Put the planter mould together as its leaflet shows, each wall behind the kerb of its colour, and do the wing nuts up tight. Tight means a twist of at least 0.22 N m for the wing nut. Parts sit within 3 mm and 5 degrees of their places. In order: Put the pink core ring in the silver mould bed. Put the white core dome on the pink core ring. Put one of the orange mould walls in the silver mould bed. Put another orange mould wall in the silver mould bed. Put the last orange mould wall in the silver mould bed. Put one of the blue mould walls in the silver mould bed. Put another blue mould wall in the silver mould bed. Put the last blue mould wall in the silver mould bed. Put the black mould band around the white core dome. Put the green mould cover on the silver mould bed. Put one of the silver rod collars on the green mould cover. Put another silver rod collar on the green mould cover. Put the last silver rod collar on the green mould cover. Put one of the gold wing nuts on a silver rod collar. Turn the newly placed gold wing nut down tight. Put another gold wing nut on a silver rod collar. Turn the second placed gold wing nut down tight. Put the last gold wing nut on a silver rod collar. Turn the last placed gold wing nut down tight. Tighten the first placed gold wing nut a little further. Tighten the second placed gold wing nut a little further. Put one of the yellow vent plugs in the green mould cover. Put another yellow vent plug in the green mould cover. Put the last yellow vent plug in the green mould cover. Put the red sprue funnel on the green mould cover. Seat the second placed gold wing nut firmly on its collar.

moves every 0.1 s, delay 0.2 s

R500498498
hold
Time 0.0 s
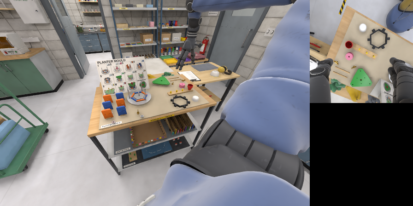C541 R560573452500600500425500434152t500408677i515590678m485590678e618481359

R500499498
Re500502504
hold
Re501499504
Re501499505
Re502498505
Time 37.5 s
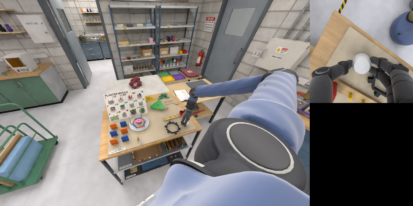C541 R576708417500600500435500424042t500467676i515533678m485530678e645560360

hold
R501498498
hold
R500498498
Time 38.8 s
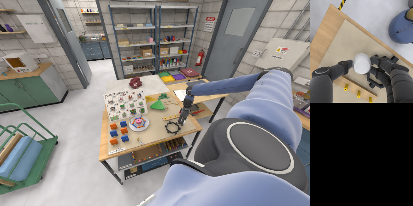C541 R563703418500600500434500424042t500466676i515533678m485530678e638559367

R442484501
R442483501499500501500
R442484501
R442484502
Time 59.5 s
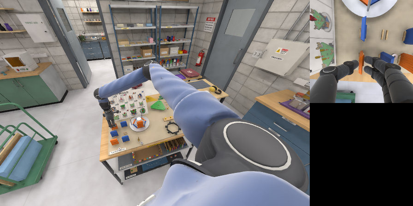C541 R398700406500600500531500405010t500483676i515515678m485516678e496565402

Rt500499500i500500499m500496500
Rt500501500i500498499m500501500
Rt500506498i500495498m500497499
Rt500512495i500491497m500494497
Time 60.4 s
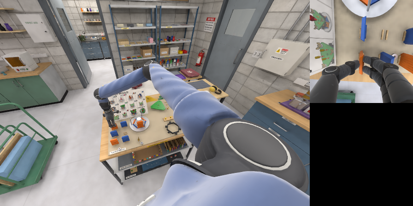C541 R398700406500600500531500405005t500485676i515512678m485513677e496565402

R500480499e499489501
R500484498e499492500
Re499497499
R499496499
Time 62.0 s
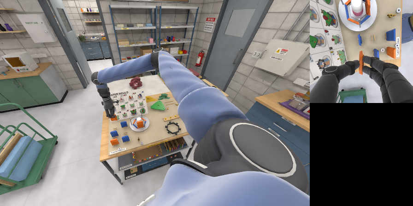C541 R408669410499600500495500400005t500485676i515512678m485513677e514549407

R528495509499545500500
R527494509499545500500e527495503
R528495509499545500500e526488502
R529493509499546500500e527491501
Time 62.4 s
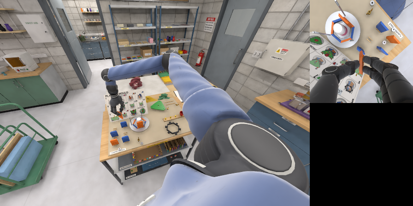C541 R421667415498600500432498426005t500485676i515512678m485513677e528551408

R532494510499546500500e527486500
R534494512499545500500e528483499
R534499512498538500500e529494499
R531508509498529500500
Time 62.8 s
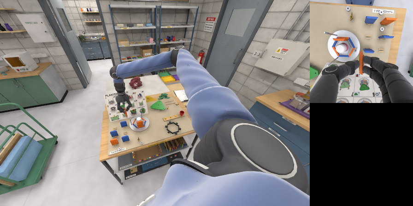C541 R434664420497600500401497487005t500485676i515512678m485513677e541543409

R521514507499516500500
R511520503500505500500
R503518500
R500513498
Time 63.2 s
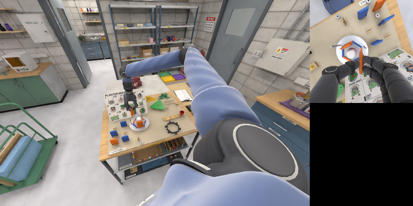C541 R445669424496600499403497523005t500485676i515512678m485513677e549547408

R500506498501500500500
hold
hold
hold
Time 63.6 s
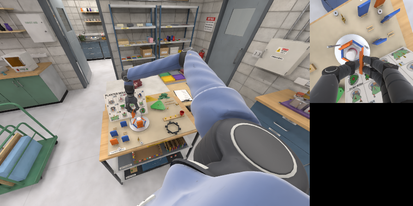C541 R446674424496600500403497523005t500485676i515512678m485513677e549549409

hold
hold
hold
hold
R499498497
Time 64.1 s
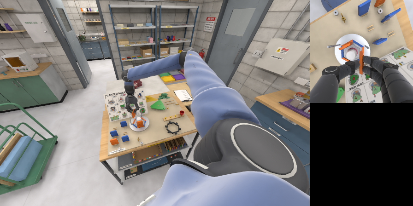C541 R446674424496600500403497523005t500485676i515512678m485513677e549549409

hold
hold
R500498499
hold
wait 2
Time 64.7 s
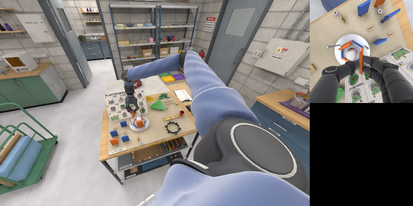C541 R446674424496600500403497523005t500485676i515512678m485513677e549549409

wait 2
R500507498
R500518498500501500500
R500526498e493513501
R499529498
R500527498501500501500
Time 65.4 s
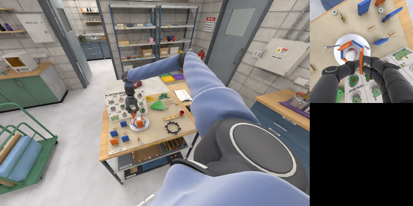C541 R446679424496600499403497524005t500485676i515512678m485513677e547553409

R501523498
R501516499
R501512498
R500509498
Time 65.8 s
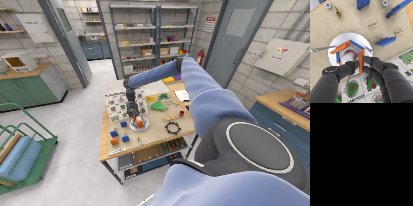C541 R446692424496600500403496524005t500485676i515512678m485513677e546559409

R499507499
R500504499
hold
hold
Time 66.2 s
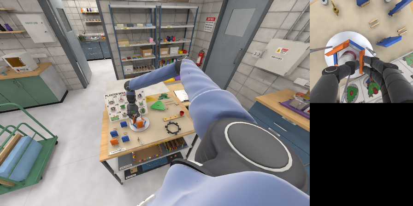C541 R446697424496600500403496524005t500485676i515512678m485513677e545561409

R500498498t500506497i500495498m500495498
Rt500501500i500499500m500499500
Rt500499500i500501500m500502500
Rt500498500i500503500m500503500
R500498498t500498500
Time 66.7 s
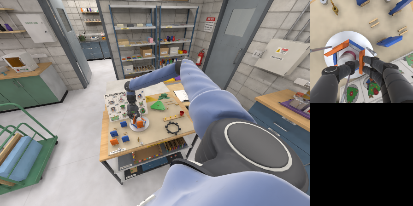C541 R446696424496600500403496524007t500484677i515513679m485514678e545561409

hold
R500496498i500503500
R500493498e499495500
R500486499
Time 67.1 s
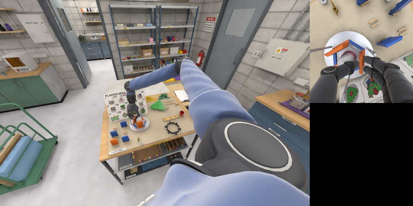C541 R446696424496600500403496524011t500482677i515516678m485516678e545561409

R499478499m500501500
R498469497
R497466493500499500500
R492472485500492499500t500499500
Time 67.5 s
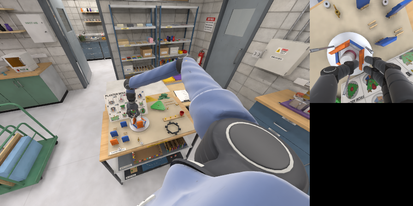C541 R445688424495600500403495524013t500482677i515518678m485517678e547557409

R486481477501483499500
R479492468501472499500e478491501
R476500462501463499500e469492500
R476503460501458499500e469493500
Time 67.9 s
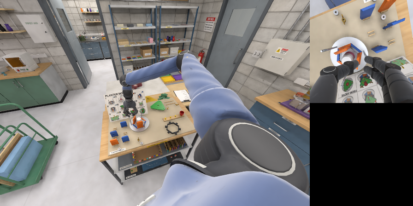C541 R438679413496600500400496491014t500481677i515518678m485517678e542551409

R478503461501456499500e469494499
R479503464501455499500e468497498
R479504464501455499500e467498497
R479503465501456499500e466494496
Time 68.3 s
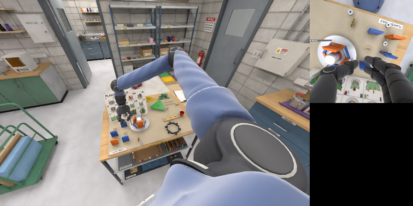C541 R430682399498600500422498437014t500481677i515518678m485517678e529548409

R479503464500455499500e465495495
R478503462500455499500e464494494
R476504460500456500500e461495492
R476505460500461500500e462497491
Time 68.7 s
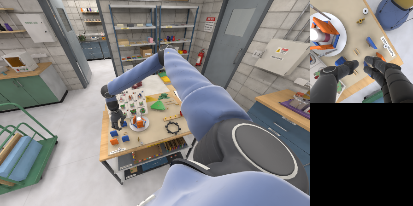C541 R421684383499600500479500402014t500481677i515518678m485517678e513545406

R478505462500468500500
R484509471500480500500
R490513481500491500500
R496515490
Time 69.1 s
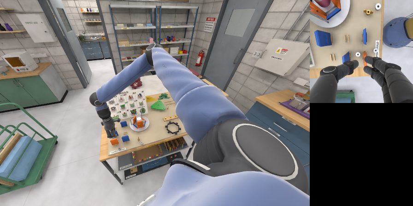C541 R412688368500600500528500404014t500481677i515518678m485517678e498544403

R498511496
R500505498
hold
hold
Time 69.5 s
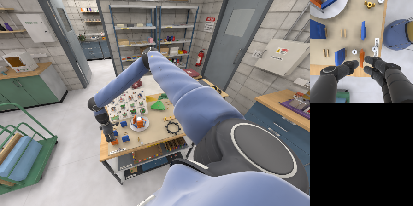C541 R411692366500600500529500404014t500481677i515518678m485517678e494548402

hold
hold
R500506498500499500500t500493500i500507500m500507501
R500512497500498500500
R500513497m500506500
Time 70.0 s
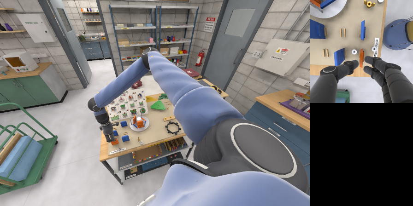C541 R410692366500600500529500404014t500481677i515518678m485517678e494549402

R500510499e495507498
R500509498
R500507498
R500504498
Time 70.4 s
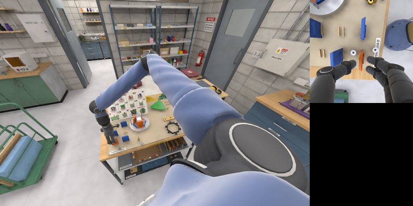C541 R411699365500600500530500405027t500474677i515524678m485524678e493552401

hold
hold
hold
Rt500505500i500494500m500495500
hold
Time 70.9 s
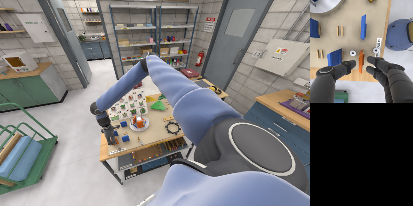C541 R410700365500600500531500405027t500474677i515524678m485524678e492553401

Rt500505500i500494500m500495500
Rt500505500i500494500m500495500
Rt500505500i500494500m500495500
Rt500505500i500494500m500495500
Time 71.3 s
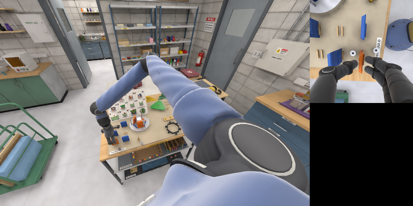C541 R410700365500600500531500405015t500480677i515518679m485519678e492553401

Rt500505500i500494499m500495500
Rt500501500i500498499m500495500
Rm500498500
Rt500506497i500494498m500497498
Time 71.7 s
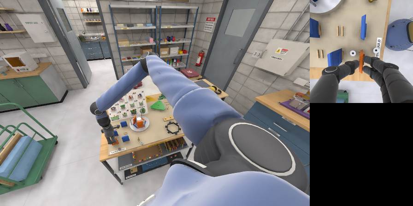C541 R410700365500600500531500405007t500483677i515513679m485513679e492553401

Rt500512495i500491497m500494497
Rt500516494i500488496m500491496
Rm500490496
R500494498t500514494
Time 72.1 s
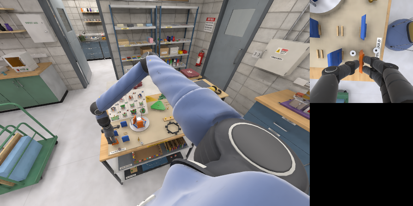C541 R411700365500600500531500405005t500485676i515512678m485513678e493553401

R500485498t500513494i500488495
R500480499
R500482499
R500488499
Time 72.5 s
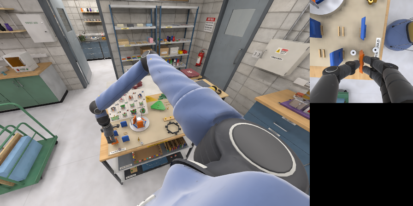C541 R411695365499600500531500405005t500486677i515512678m485513678e494550401

hold
hold
hold
hold
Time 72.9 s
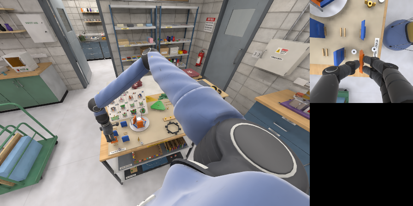C541 R410693366500600500531500405005t500486677i515512678m485513678e494548402

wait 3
R501485499
R502472500501499500500e506481501
R507466506501495500500e512475502
R513468514500490499500e520477504
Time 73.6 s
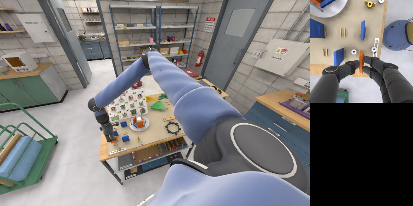C541 R411689366499600500531500405005t500486677i515512678m485513678e496544402

R524477526500480499500e530480506
R531485536500470499500e537481507
R534490539500464499500e535481505
R532492538500462499500
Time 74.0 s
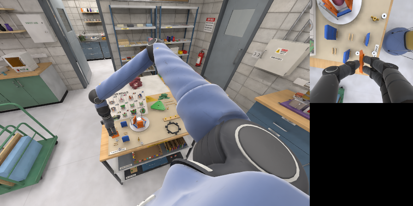C541 R419678375500600501552501415005t500486676i515512678m485513678e508534405

R531493535501460499500
R530493533501460499500
R529493533501460499500e525485500
R529493533501459498500e522484499
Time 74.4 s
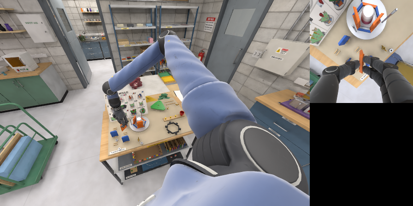C541 R433675391500600501591500458005t500486676i515512678m485513678e522526405

R529493533501459498500e522486499
R531493535500460499500e523487498
R533493537500461499500e525488498
R533492537501463498500e528496500
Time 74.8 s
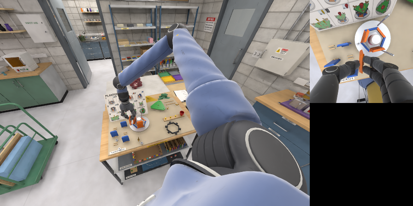C541 R446673407501600502598499518005t500486676i515512678m485513678e533519404

R533491538501467498500e537512503
R531495534500474499500e540522504
R524501526500485499500e531525504
R515505516501493499500e518524504
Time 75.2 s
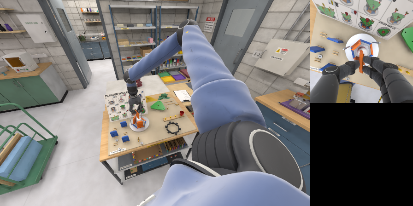C541 R460670424501600503576497565005t500486676i515512678m485513678e549521405

R506509507e508522504
R501508501e502516503
Re500507501
R500499498
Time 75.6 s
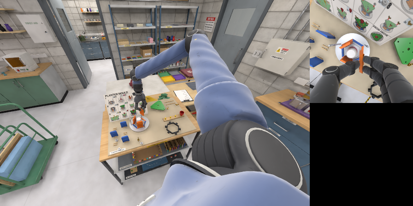C541 R465674431502600503569497573005t500486676i515512678m485513678e553530406

hold
hold
hold
hold
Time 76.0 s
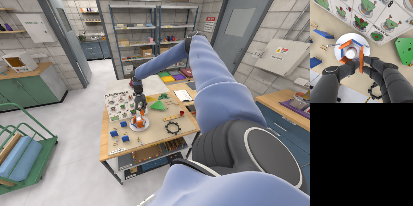C541 R465674431502600504569496572004t500486676i515512678m485513678e554529406

hold
hold
R499497498
hold
hold
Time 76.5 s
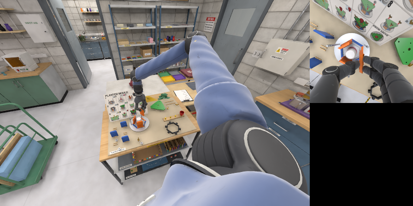C541 R465674431502600504569496572004t500486676i515512678m485513678e554529406

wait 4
R500507498e500516503
R500517499e504527504
R500526499e505536504
R500530498500499500500e500535504
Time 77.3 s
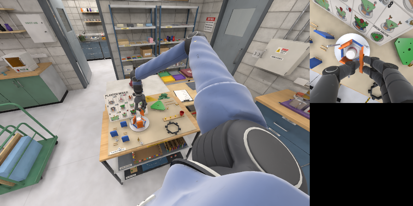C541 R465678431502600504569496572005t500486676i515512678m485513678e554535407

R500528498e497527503
R499524498e498524502
R500518498e500524501
R500512498e503518501
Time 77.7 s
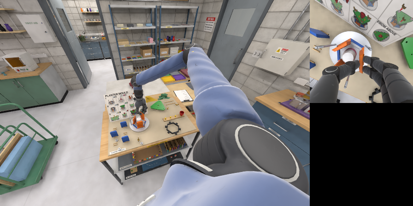C541 R465690431502600503568496573004t500486676i515512678m485513678e554547408

R500510498
R500508498
R500504498
hold
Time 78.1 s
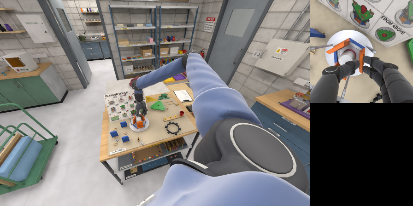C541 R465697431502600503568496573004t500486676i515512678m485513678e553553408

hold
R500499499t500506498i500494498m500495498
R500498499t500501500i500499500m500499500
Rt500499500i500502500m500502500
Rt500498500i500503500m500503500
Rt500497500i500503500m500503500
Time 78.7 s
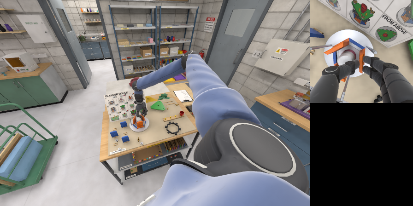C541 R465697431502600504568496573009t500484677i515515679m485515678e554553408

Ri500502500m500502500
R500496498t500498500
R500493498
R500485498i500502500
R499476498500501500500
R494468497500504500500i500501500
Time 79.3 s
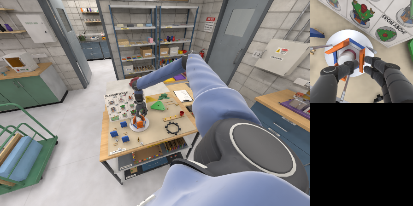C541 R465694431502600504568496573013t500481677i515517679m485517678e555552408

R488467494500509500500i500500499
R477475490500523501500
R468485487500536501500e476503502
R468494486499542501500e474507503
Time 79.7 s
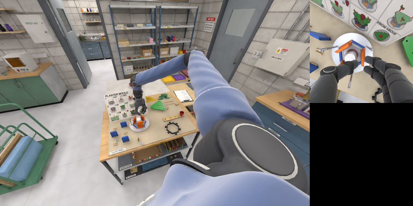C541 R459682429501600504581497559014t500481677i515517678m485517678e554548408

R470496487499544501500e477511502
R472497488500545501500e479511502
R474500487500545501500e479515501
R473497488500545502500
